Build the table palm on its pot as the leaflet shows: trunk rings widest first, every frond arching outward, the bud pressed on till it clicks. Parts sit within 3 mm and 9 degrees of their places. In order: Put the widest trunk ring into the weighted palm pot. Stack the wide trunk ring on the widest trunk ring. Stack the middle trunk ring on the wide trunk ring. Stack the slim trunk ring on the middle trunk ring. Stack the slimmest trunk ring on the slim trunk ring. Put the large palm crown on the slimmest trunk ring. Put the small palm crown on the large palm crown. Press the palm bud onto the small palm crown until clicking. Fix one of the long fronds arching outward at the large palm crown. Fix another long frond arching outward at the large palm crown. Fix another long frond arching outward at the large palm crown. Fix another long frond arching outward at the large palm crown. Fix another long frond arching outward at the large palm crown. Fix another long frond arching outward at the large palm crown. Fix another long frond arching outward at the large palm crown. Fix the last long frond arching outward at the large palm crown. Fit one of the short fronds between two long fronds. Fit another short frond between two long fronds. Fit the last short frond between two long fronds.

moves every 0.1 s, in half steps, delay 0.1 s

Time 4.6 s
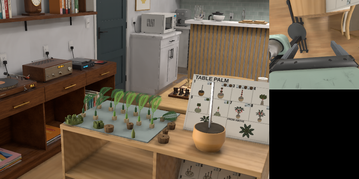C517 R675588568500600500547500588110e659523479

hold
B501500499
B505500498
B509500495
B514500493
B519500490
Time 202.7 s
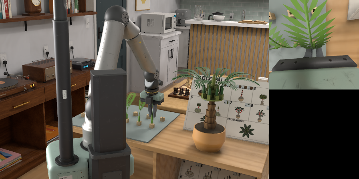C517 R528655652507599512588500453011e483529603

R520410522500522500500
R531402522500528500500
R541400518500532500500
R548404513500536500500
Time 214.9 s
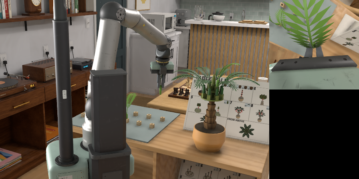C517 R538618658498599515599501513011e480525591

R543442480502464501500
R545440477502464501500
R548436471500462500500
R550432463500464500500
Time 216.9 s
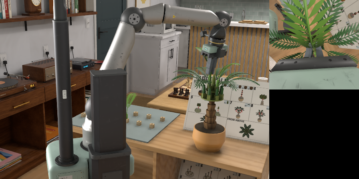C517 R585588604490599512581501558011e501529588

hold
R499500502
R500504500
R500508500501498498500
R500510500
R499510502
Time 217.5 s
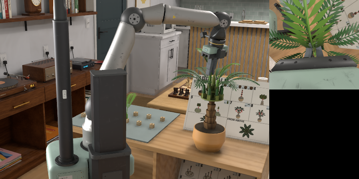C517 R585589605491599513581500559011e500529588

R500512500
R500512500
R500510500
R500510500
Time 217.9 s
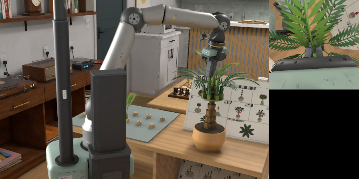C517 R585591605491599513581500559011e500529588

R500510500
R500510500
R500510500
R500510500
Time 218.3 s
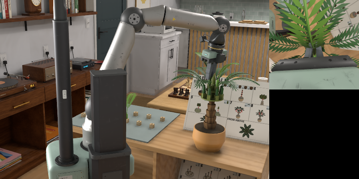C517 R585594605491599513581500559011e500529588

hold
hold
hold
R500500500502500501514
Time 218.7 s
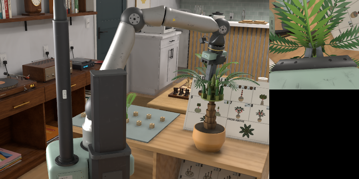C517 R585595605491599513581500559011e501529588

R500500500502500501506
hold
hold
R500496500
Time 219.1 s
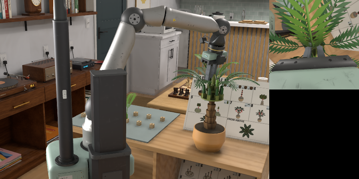C517 R585595605491599514581500559017e501529588

R500476500
R501454498498502499500
R509440491498508499500
R518430492500514500500
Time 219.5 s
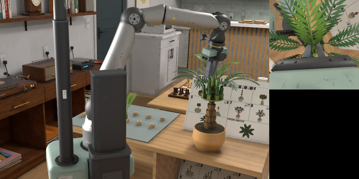C517 R585590604491599513581500559017e500529588

R529420505500524500500
R532420529500534500500
R526446565500542500500
R513476594500546500500
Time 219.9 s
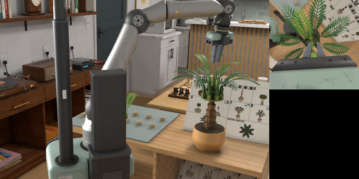C517 R591572606494599514590499543017e506532590

R494502606500548500500
R482522604500550500509
R470534597500552500500
R462542591500552500500
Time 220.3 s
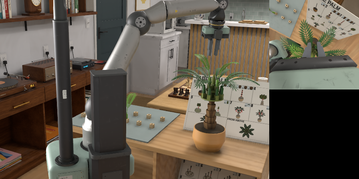C517 R590572628499599515600500508026e505534598

R452548583500548500500
R445552575500544500500
R439554569500540500500
R434556562500534500500
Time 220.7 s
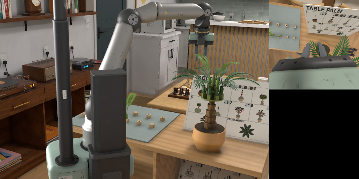C517 R580582646505599514596500471026e495531602

R429558555500524500500
R423560549500512500500
R418558542
R416560536
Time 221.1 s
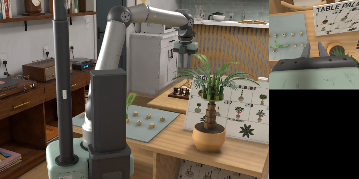C517 R565595659507599513588499453026e485529602

R415560531
R414560524
R413558518
R410558515
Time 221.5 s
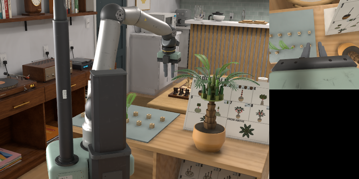C517 R546609666507599512588499453026e479526598

R408560509
R409560505
R410560501
R410560498
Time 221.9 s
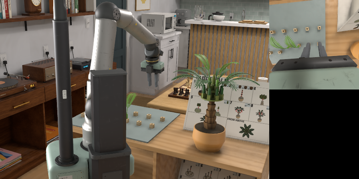C517 R526622669507599513588499453026e474525595

R411562497
R414566494
R420570493
R428572495
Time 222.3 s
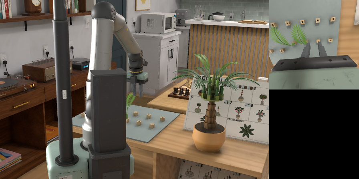C517 R506637668508599512588499453026e470525595

R449572502501502503500
R470566509
R490552510500500500500
R501536507
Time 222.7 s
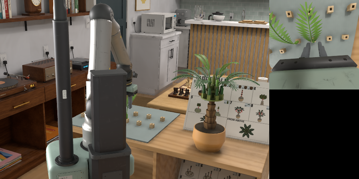C517 R494652668507599513588500453026e468527604

R503518504
hold
hold
R500510500
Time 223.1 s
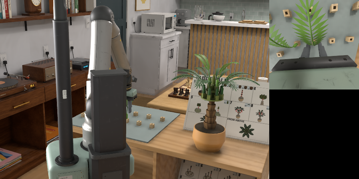C517 R494657669507599512588500453026e468529608

R501522498499498502500
R500522500
R500518500
hold
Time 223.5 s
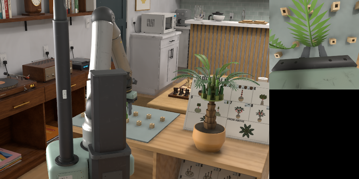C517 R494661669506599512589500454026e469531611

R500504500
hold
R500500500500500500474
hold
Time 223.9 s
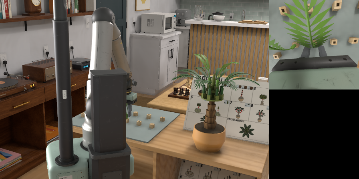C517 R494662669506599512589500454026e469531613

hold
hold
R500488500
R500466500
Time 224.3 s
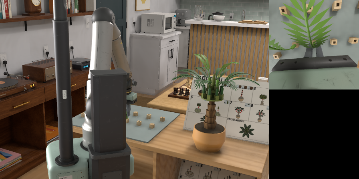C517 R494662669506599512589500454011e469531612

R504446502
R507434504
R524426506500502500500
R545420509500504500500
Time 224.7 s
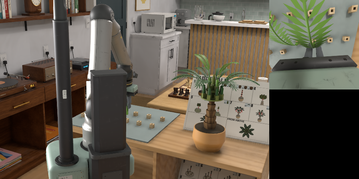C517 R495649670506599512589500453011e468528604

R562418507500508500500
R571420504500510500500
R574422502500512500500
R576424498500514500500
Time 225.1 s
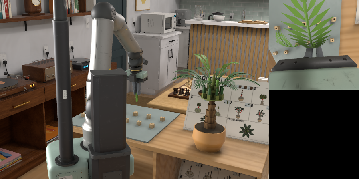C517 R509631671507599512585501448011e471525596

R576426494500514500500
R577428492501516498500
R579430489501516498500
R579430484498516499500
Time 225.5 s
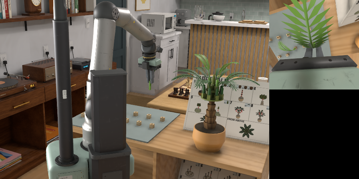C517 R526614669508599512579501438011e473524593

R580432480500516500500
R580434478501516498500
R580434471501516498500
R579436468500516500500
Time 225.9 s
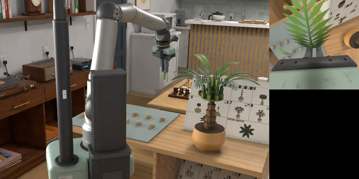C517 R544599665510599511571501429011e476525594

R579440464500514500500
R579442459501514498500
R579446452501512498500
R577448446498510499500
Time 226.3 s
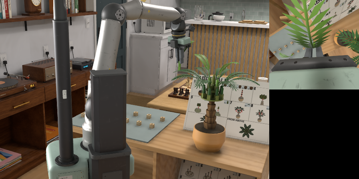C517 R562585656512599510562501422011e481526597

R576452441
R572458435500502500500
R569466428
R566474422
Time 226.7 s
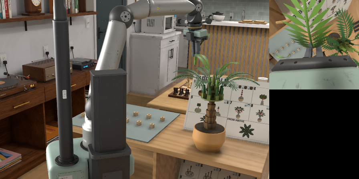C517 R578575642512599509559501420011e488528599

R560484415
R553496408
R542514407
R531532405
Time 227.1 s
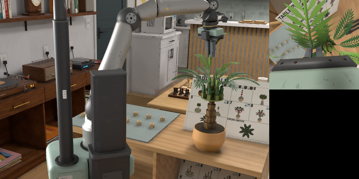C517 R591573622512599510559501420010e496530598

R517542414
R506550430
R498550453
R497540476
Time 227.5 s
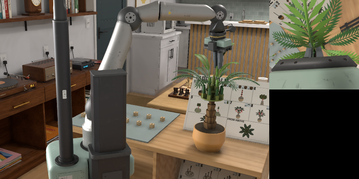C517 R594583605512599510559501420010e497529593

R499526490
hold
hold
hold
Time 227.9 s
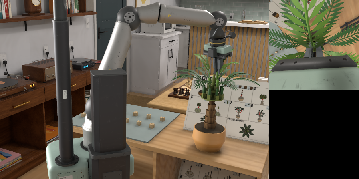C517 R594588603512599509559500420010e496529592

R499502502500502500500
R499506502
R499510502498502499500
R499512502
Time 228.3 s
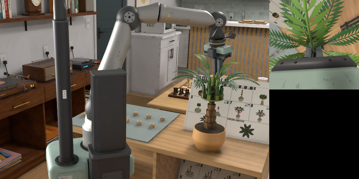C517 R594588603512599509558500419010e496529592

R500510500
R500510500
R500510500
R500510500
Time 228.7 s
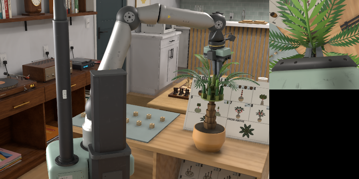C517 R594591603512599508558500419010e496529592

R500510500
R500510500
R500510500
R500510500
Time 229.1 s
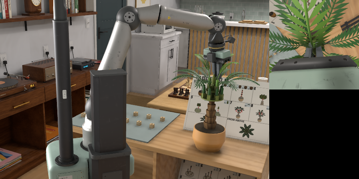C517 R594593603513599508558500419010e496529592

R500508500
hold
hold
hold
R500500500500500500514
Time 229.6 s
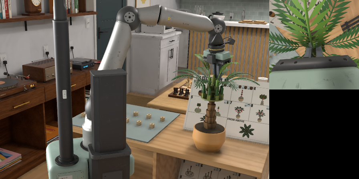C517 R594594603513599508558500419010e496529592

R500500500500500500507
hold
hold
R500490500
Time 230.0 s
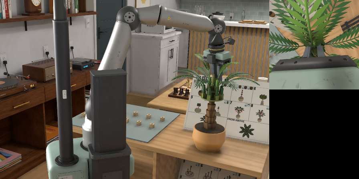C517 R594594603513599508558500419017e496529592

R500470500
R499448497
R496434495
R493424505
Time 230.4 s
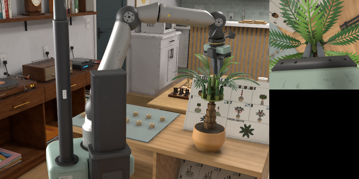C517 R593586603513599508558500419017e496528592

R490416526
R484424555
R478446577
R472468592
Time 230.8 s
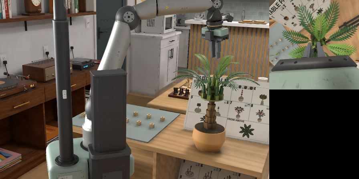C517 R590569611513599508558499419017e495528592

R469484599
R462498598502500501509
R457510595502496501500
R453518590500490500500
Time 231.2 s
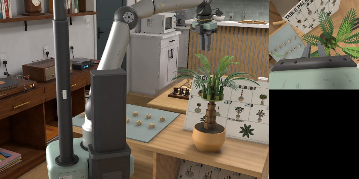C517 R583567633512599509558500419026e493529597

R448524588500486500500
R441528582500482500500
R437534577500480500500e469496511
R433538573502478501500
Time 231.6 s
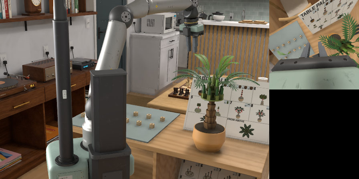C517 R571572652511599510568499426026e488529600

R430542566502476501500
R428546556500478500500
R423548554499478502500
R420550550499478502500
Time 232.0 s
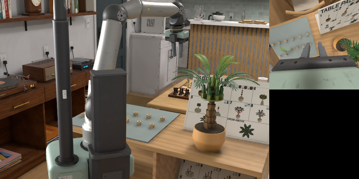C517 R555582666509599512579500439026e482527600

R421552541500480500500
R417554535500484500500
R416556532500488500500
R417558527502492501500
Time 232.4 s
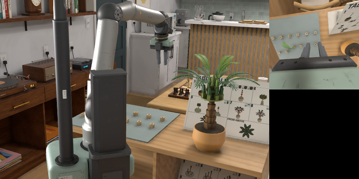C517 R537594675508599512587500451026e477526598

R416558520
R415558513
R416560511
R416564509499500502500
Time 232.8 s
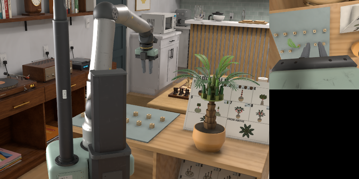C517 R518607679507599513588500453026e472525595

R416564504
R419564499
R420566497
R423568494
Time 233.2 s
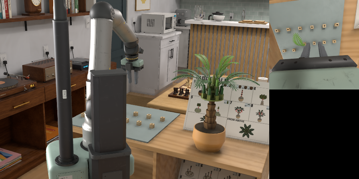C517 R500622680506599513588500453026e469525595

R424572493
R430576491
R437580491
R449580493
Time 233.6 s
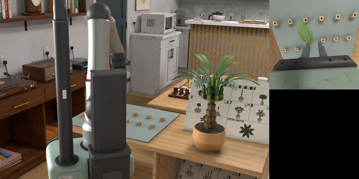C517 R484638678507599513588500453026e466526599

R467578498
R485566503
R496550503
R502532501
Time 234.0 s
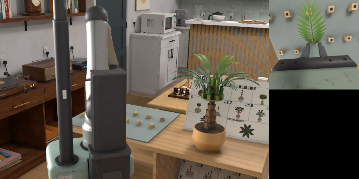C517 R477654678506599512588500453026e462530609

hold
hold
hold
hold
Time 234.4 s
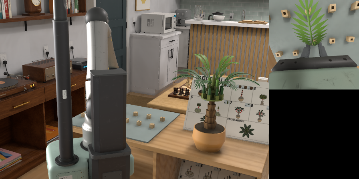C517 R478657678506599513588501453026e462531612

R500512500
R500522500498498499500
R500522500
R500516500
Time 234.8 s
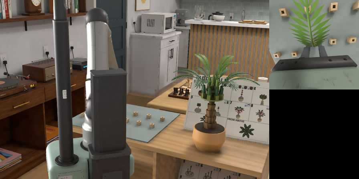C517 R478660678507599512589500454026e462532614

R501510498
R500506500500500500474
R500502500
hold
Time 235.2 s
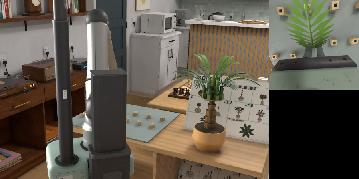C517 R478662678507599512589500454011e462533616

hold
R500496500
R500480500
R502462501
R503448504500506500500
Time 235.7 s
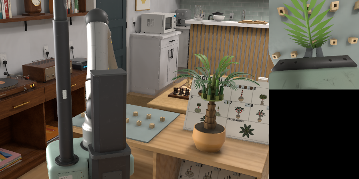C517 R478660678507599512589500454011e462532615

R508436507500512500500
R519418511500524500500
R530406512500534500500
R542404511500544500500
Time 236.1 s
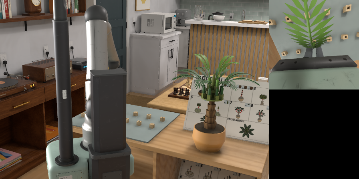C517 R480646679508599512583500445011e462528606

R553406508498548499500
R560410503498552499500
R564414496501556498500
R567420491501558498500
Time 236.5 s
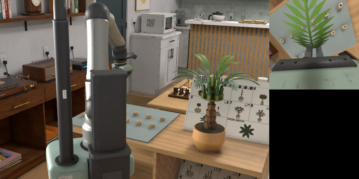C517 R491625681511599508558500419011e464526598

R567428486500560500500
R565434481500560500500
R564438475498558499500
R564442471498558499500
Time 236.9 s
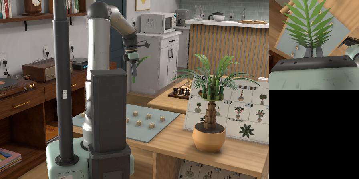C517 R505608678514599503516500401011e467525595

R563446468500558500500
R559448464500558500500
R558452461498558499500
R558456456498558499500
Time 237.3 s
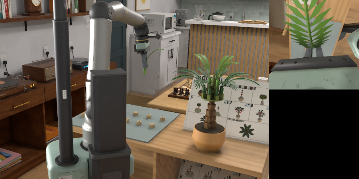C517 R519595671513599496471500404011e469524594

R555460453500558500500
R554462447500558500500
R552464446498558499500
R550468443498558499500
